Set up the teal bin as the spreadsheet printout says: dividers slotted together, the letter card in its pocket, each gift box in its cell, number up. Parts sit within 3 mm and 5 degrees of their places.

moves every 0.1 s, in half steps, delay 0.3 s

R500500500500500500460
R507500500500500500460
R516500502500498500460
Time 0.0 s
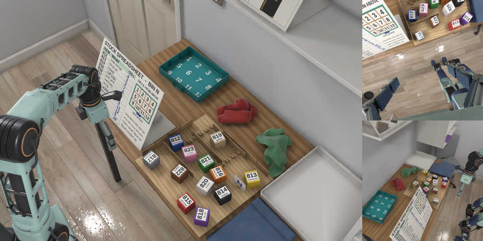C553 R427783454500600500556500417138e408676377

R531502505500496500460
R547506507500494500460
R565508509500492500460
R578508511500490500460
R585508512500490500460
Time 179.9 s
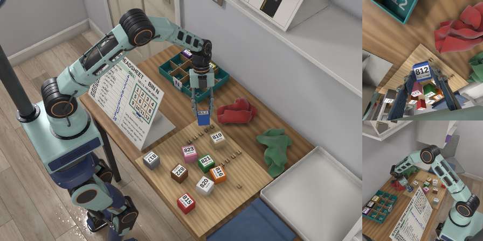C553 R515836519503592460600500506048e461712507

R512462541510516500500
R519478553512522501500
R522496562514524500500
R520504568516526499500
R519504570517526497500
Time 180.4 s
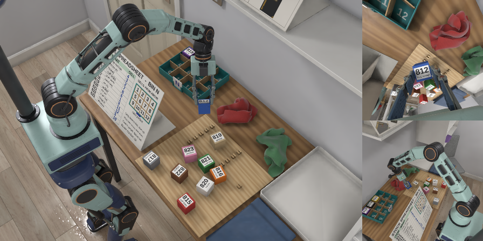C553 R517823526499594465600499497048e459710506

R520504568516526494500
R522506562516526494500
R523506564516526494500
R525506565516526494500
R524504569515526493500
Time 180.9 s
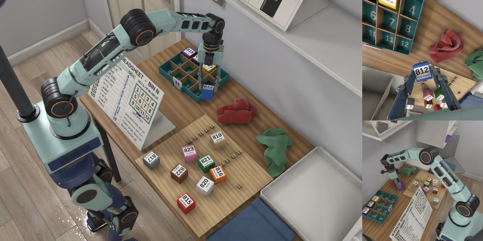C553 R522824544494598479596500472048e463719510

R523504571514526490500
R523504568514526490500
R522504565514526490500
R522504565514526490500
R521504564513526489500
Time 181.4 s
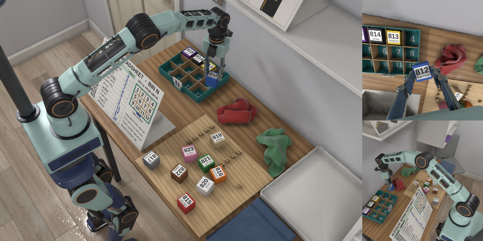C553 R528825562497600494586500449048e465727516

R520508561513524489500
R519514556511522491500
R515526538507514493500
R508538520503508495500
R504540508
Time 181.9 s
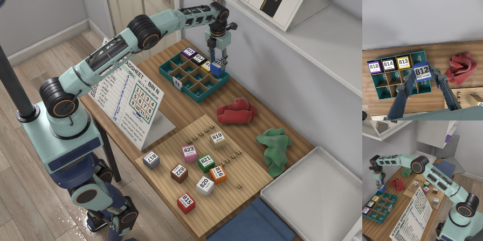C553 R534827580505600506572500430048e465734523

R502536504
R502526501
R498520499501500498500
hold
hold
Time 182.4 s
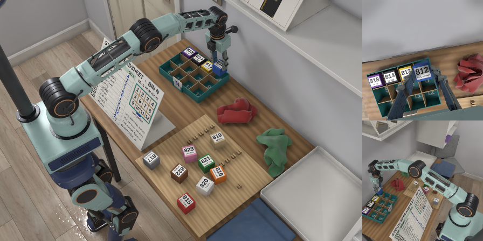C553 R536836584508599508567500426048e465740525

hold
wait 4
R500502500
R500506500
R497510500
R497512500
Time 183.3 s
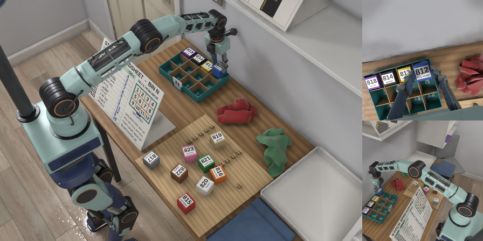C553 R535838584509599508567500426048e465740525

R498510499
R498510499
R498510499
R500510500
R500510500
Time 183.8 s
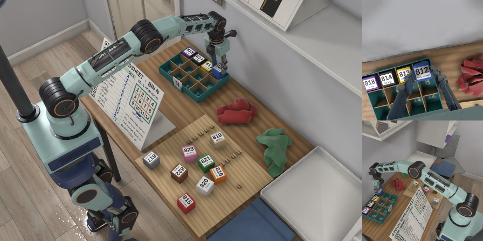C553 R535841584509599508567500426048e465741525

R500512500
R500512500
R500510500
R500510500
R500512500
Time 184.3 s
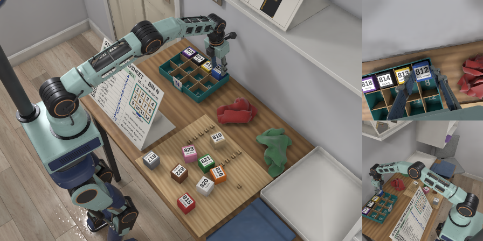C553 R535844584509599508567500426048e466743526

R502512501
R503510500
R501510498
R498510499
R497510500
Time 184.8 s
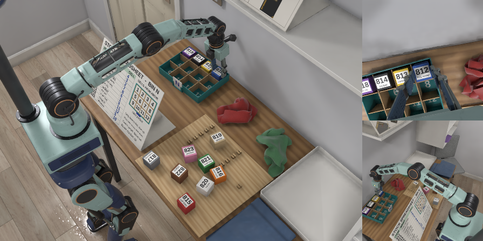C553 R535847584509599508567500426048e466745526

R497512500
R500500500
hold
hold
hold
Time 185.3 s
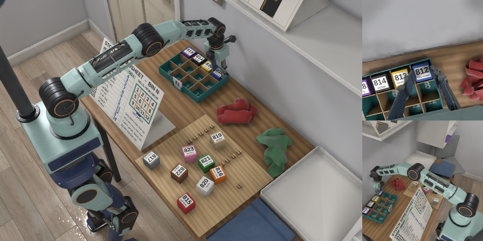C553 R535848584510599508567499426048e466745526

hold
hold
hold
hold
R497500500500500500515
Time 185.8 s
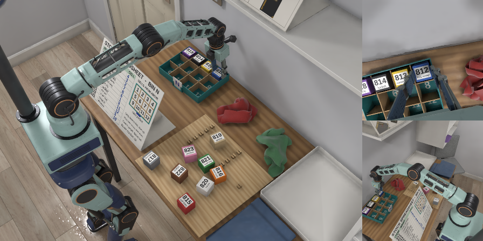C553 R535848584509599508567500426048e466745526

R497500500500500500505
hold
hold
hold
hold
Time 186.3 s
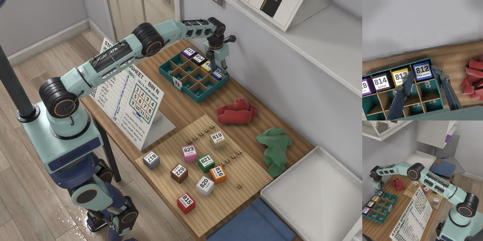C553 R535848584509599508567500426057e466745526

hold
hold
R501490498
R501476498
R501458498
R499448494499498502500
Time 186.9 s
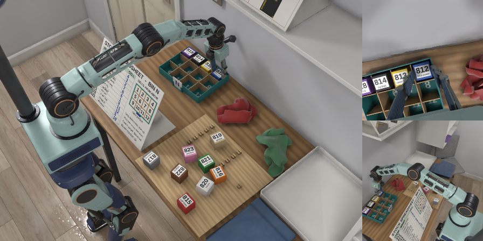C553 R535848584509599508567500426053e466744526

R495446472499490502500
R490450449499482502500
R486468423499476502500
R484488405498470503500
R485498401498466503500
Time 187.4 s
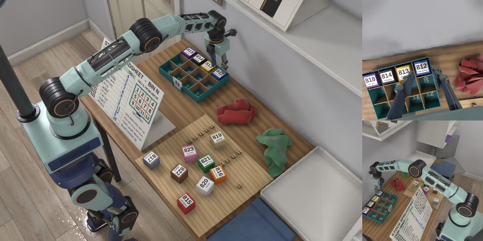C553 R534835579509599508571499430053e465732521

R484498402498466503500
R482496401496468502500
R481496400496468502500
R483498400496466502500
R485500401495466504500
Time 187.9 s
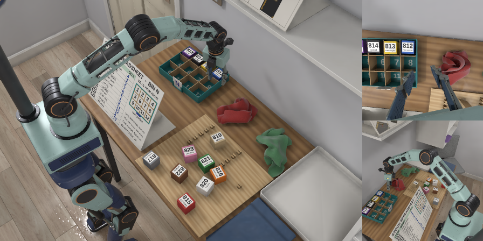C553 R530832554505600508589500454053e465717502

R486502399495466504500
R486500399496466502500
R485500401496466502500
R484500402497466500500
R484500402497468500500
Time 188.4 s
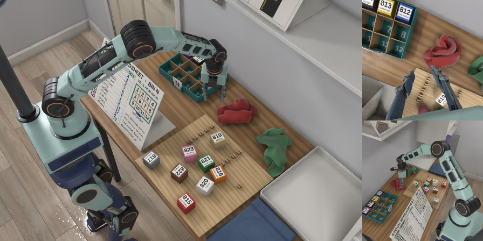C553 R526832526501600506599500484053e464710484

R485498401496468502500
R485500401496468502500
R485502398496466499500
R486500399496466499500
R486496399497466500500e478496438
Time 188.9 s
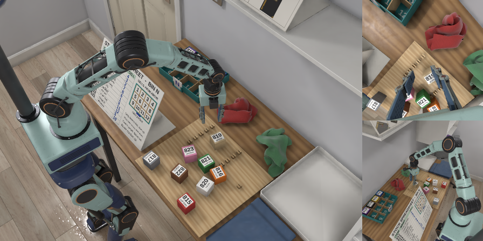C553 R522832499500600503599500516053e460706468

R486498403497468500500
R485504411498472499500
R490522441498482499500
R495536469497490500500
R498538489
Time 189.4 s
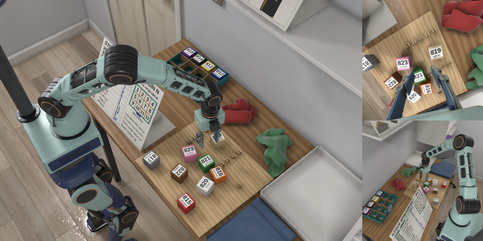C553 R518832472500600501589500546053e454704452

R500526497
R499514502
hold
R500500500
hold
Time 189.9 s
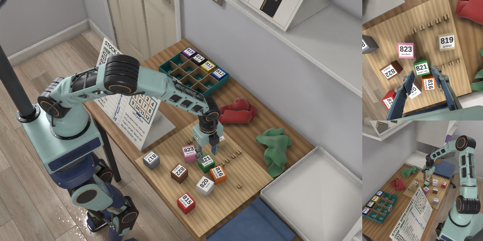C553 R517839465500600500585500552053e456708450

hold
R498508499500500500513
R498516499
R498522499
R498522499
R498518499
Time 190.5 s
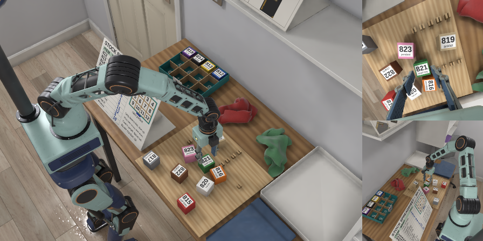C553 R517841465500600499585500552060e457709450

R498514499
R500512500501502498500
R499512502
R499508502500500500500
hold
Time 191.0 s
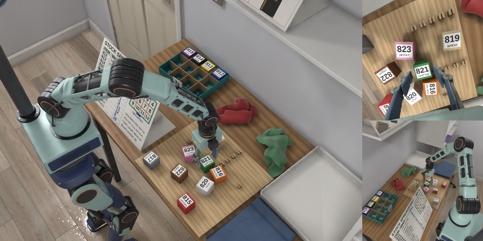C553 R517846465500600500586500552066e459711450

hold
hold
R500500500500500500478
hold
hold
hold
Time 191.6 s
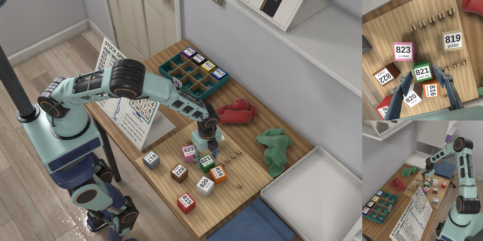C553 R516847465500600500586500552066e459712450

hold
hold
hold
hold
hold
hold
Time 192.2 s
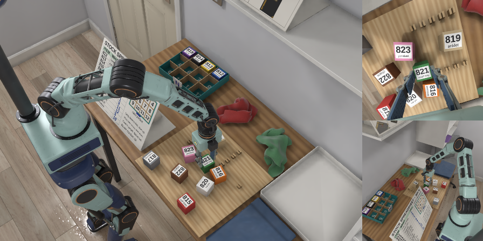C553 R516847465500600500586500552048e459712450

R500492500
R498482499
R500472497
R500464497
R501454498
R500448500
R500444503
R501444508500504500500
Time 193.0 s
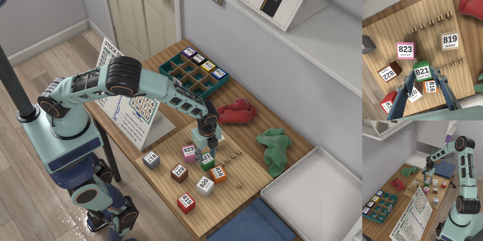C553 R516840465500600500586500552048e455707450

R500450524500510500500
R501458543500518500500
R499476560499524502500
R498492572500528503500
R496500574502530501500
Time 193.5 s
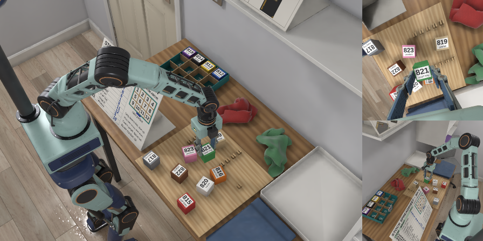C553 R516825469501600500588499547048e449699454

R496500574500530500500
R495500575500530500500
R496500574500530500500
R496500574501530498500
R495500575501530498500
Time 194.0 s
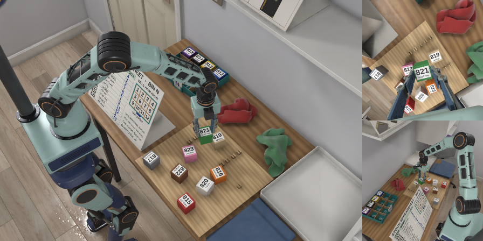C553 R515823488500600499598500521048e452698466

R494500577500530500500e508504540
R495502575500530500500
R498504572500530500500
R499504573502530501500
R498502572501528498500
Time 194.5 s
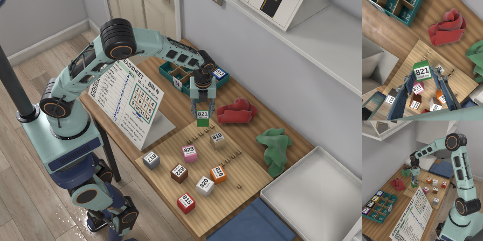C553 R514824509500600499600500493048e454698478

R498502572501530498500
R495500575500530500500
R497500576500530500500
R496500578501530498500
R496500574501530498500
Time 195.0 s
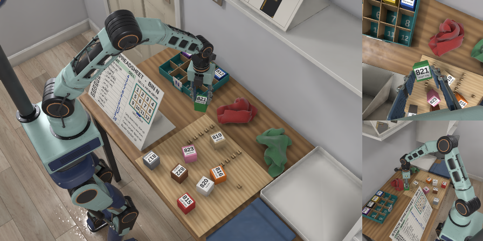C553 R513824529500600500593500464048e455701491

R496502574500530500500
R500502572500528500500
R500504569500528500500
R497510562501526498500
R497524542501516498500
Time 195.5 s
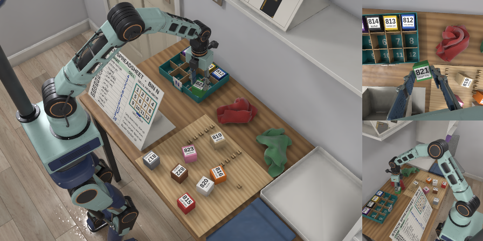C553 R512825549500600499579500439048e456706505

R498534523503508500500
R500538507
R502536501
R498530499500500500500
R500518500
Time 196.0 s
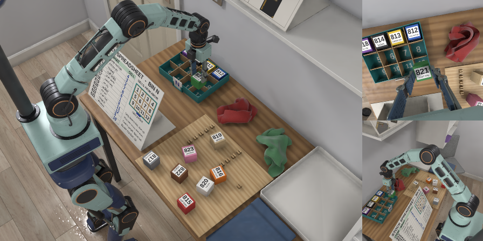C553 R511830561500600500568500427048e457712513

R500508500
R500502500
hold
hold
hold
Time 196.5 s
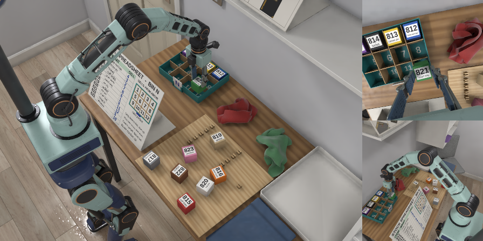C553 R511836561500600500568500427048e459714514

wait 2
R500502500
R497506500
R497510500
R498512499
R500512500
R500510500
R500510500
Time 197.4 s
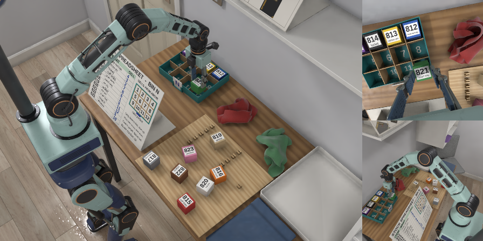C553 R511838561500600500568500427048e459715514

R498510499
R500512500
R500512500
R500512500
R500510500
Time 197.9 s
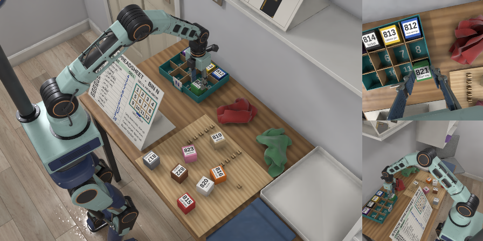C553 R511841561500600500568500427048e460717515

R500510500
R500510500
R500510500
R500510500
R500512500
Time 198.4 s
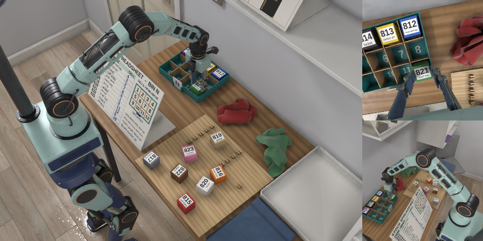C553 R511844561500600500568500427048e461718515

R500512500
R500510500
R499510502
R499510502
R500510500
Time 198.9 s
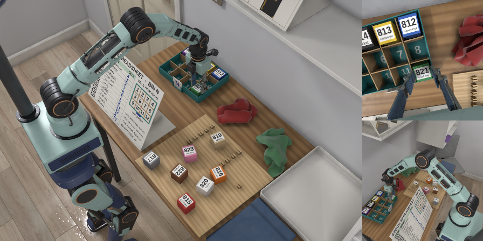C553 R511847561500600500568500427048e461720516

R500500500
hold
hold
R500500500
hold
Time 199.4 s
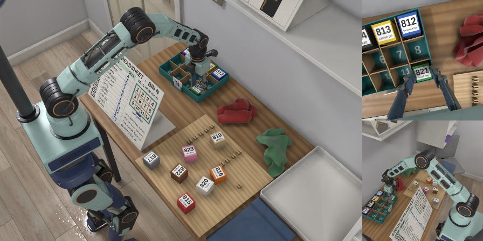C553 R511848561500600500568500427048e461721516

hold
R500500500500500500515
R500500500500500500504
hold
hold
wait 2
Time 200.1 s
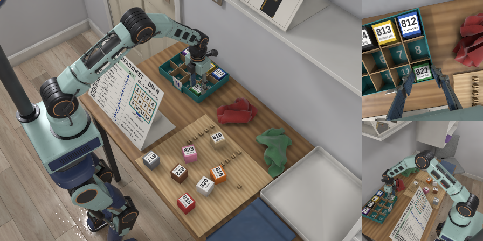C553 R511848561500600500568500427052e461721516

R500488500
R501476498
R501458498
R499446494
R503444472499504502500
R508450447499506502500
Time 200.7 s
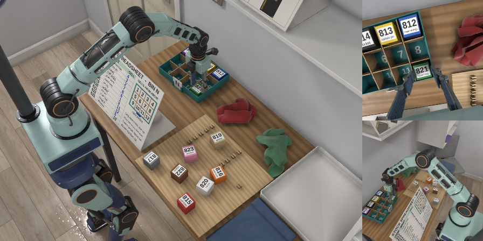C553 R511843561500600500568500427052e460718515

R512470422500506500500
R513488406500508500500
R515498400499510502500
R517498397499510502500
R516500398499510502500
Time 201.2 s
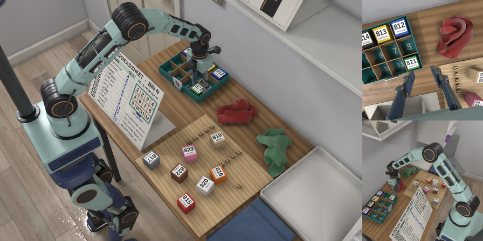C553 R513832545500600500564500423052e457708505

R517498394500510500500
R516498396500508500500
R512498393498508499500
R512498393498510499500
R511498395499510502500
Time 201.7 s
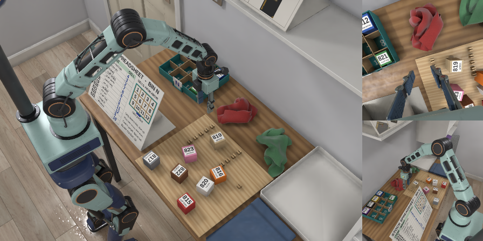C553 R518832517500600500557500418052e458703491

R512500398499510502500
R513500399500510500500
R515500397500510500500
R516500396500510500500
R515502397498508499500
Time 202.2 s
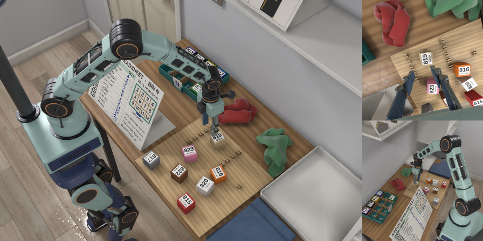C553 R521832488500600500549500413052e458702477

R511504399497508500500
R512504405499508502500
R516504416500508500500
R512518442498506499500
R507534470498504499500
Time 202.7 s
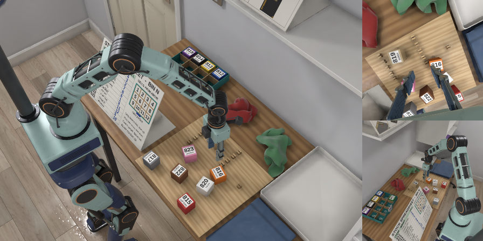C553 R525832461499600500542500409052e459705464

R503536490e513522485
R502526497
hold
hold
R502500501
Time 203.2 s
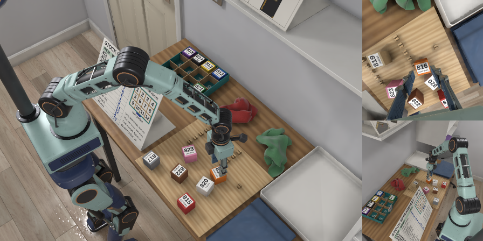C553 R527839452499600500539500408052e462711459

hold
hold
hold
R499508502500500500514
R497516500
R500522500
